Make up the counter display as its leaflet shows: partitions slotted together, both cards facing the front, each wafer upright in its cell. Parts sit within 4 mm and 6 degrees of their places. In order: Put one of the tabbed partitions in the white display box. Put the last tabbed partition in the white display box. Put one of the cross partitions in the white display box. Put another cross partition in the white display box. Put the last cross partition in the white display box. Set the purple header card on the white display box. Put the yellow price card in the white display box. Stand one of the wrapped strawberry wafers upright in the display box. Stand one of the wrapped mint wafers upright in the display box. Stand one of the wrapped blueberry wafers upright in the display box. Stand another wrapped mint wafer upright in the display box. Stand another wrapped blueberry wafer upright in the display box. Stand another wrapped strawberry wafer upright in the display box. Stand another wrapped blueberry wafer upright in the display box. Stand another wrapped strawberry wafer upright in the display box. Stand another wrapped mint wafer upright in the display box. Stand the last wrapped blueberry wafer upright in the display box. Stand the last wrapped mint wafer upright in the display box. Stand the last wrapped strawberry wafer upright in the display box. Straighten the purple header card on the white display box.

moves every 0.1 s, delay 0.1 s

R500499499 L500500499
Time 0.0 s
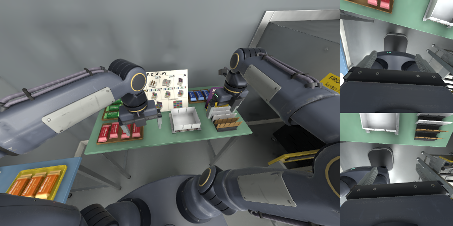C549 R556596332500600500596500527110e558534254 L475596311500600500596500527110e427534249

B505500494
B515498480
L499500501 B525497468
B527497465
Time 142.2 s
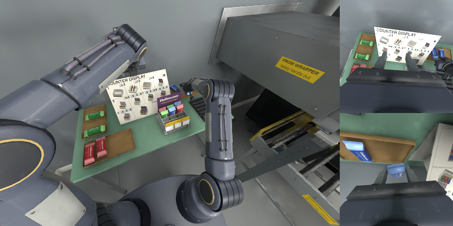C549 R518646437462571560422511438049e545568334 L453570373466571562589502546052e444536263

R522448476513475477500
R521449474512475478500
R519448473512475478500
R517447471512475477500
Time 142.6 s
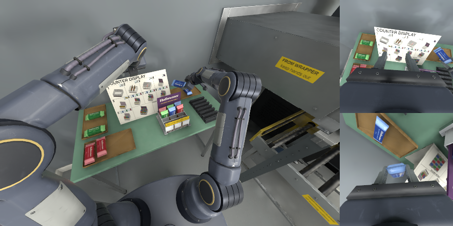C549 R527623427464572559459545421049e552554321 L453570373466571562589502546052e444536264

R513449468512475477500
R508451465512474478500
R500457462511475478500
R491467460511475478500
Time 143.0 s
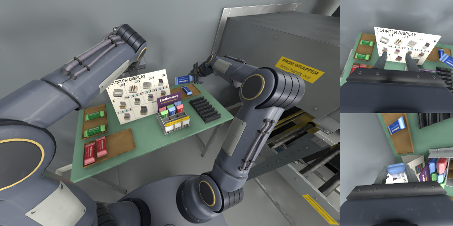C549 R532604415465572559503564423049e558543304 L453570373466571562589502546052e444536264

R482477459512475478500
R474489458513474478500
R470499460512475479500
R467506462512475478500
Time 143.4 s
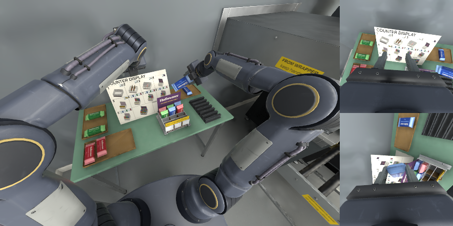C549 R524594395467573560557566451049e563537287 L453570373466571562589502546052e444536264

R467510465512476478500
R468513466512475478500
R469515467512475478500
R472515469512476478500
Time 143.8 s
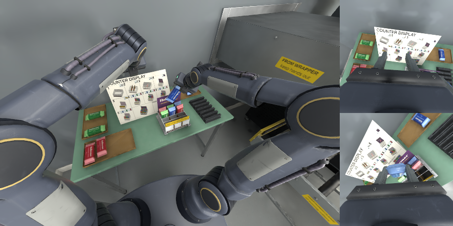C549 R510599380469572562588546490049e566536279 L453570373466571562589502546052e444536264

R473515471511476478500
R477513475510478481500
R481511479509481483500
R487507486506488489500
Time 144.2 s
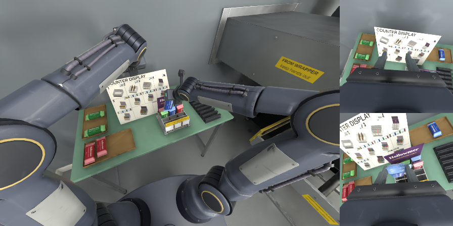C549 R499606369470571563595515529049e566536278 L453570373466571562589502546052e444536264

R492504491503493493500
R495502494502496496500
R497502495502497497500
R498501496501498498500
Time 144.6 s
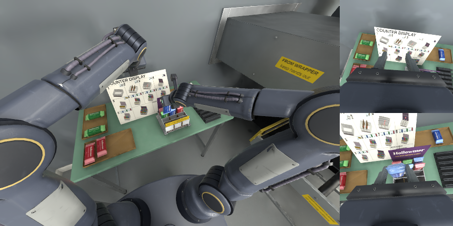C549 R496608366470571564592503539049e565536278 L453570373466571562589502546052e444536264

hold
R500499499
hold
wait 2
R499508501
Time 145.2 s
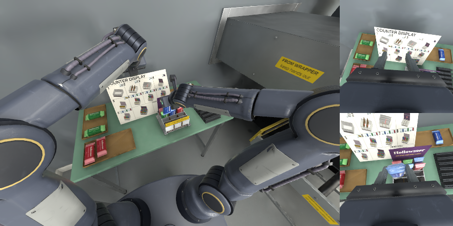C549 R496608365470571564592502540049e565536278 L453570373466570562589502546052e444536264

R498518503501499500500
R498524504
R498525503
R498525502
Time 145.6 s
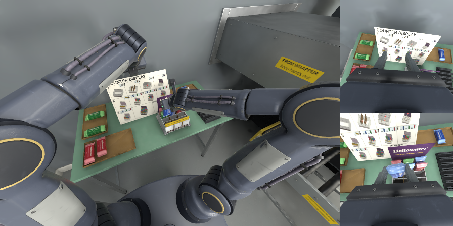C549 R495615367470571564591502541049e562535281 L453570373466571562589502546052e444536264

R498524502
R499522500
R500519499e490502512
R500518499
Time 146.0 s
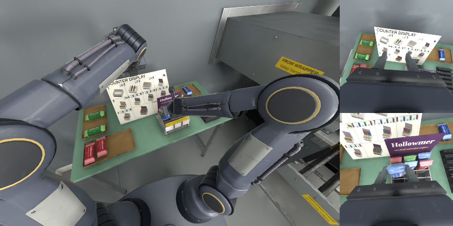C549 R494626368470571564591502541049e555535287 L453570373466571562589502546052e444536264

R501519499
R500518499500499500500
R500518499500498500500
R500517499500497500500
